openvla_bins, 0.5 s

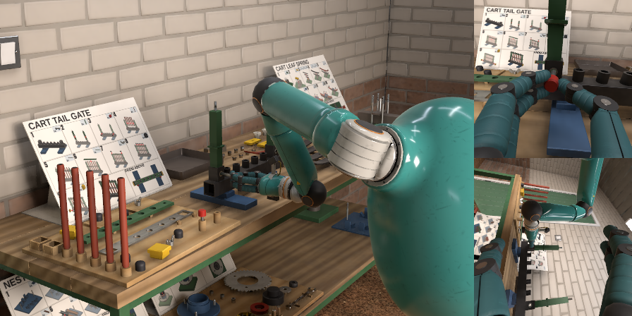R 419 43 1872, -88 -8 -47, 26 -90 -34, 126, tips 0 -75 146, 12 74 147, -12 74 147. L 0 52 1905, -85 -17 50, 53 -24 81, 7, tips 0 13 144, 12 -11 146, -12 -10 146. Base. Camera 1523, -1 -96 -28

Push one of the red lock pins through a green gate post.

128 128 128 128 128 128 255 128 128 128 128 128 128 128 128 128 123 127 131 128 127 128 0 128 128 128 128 128 128 128 128 128 128 128 128
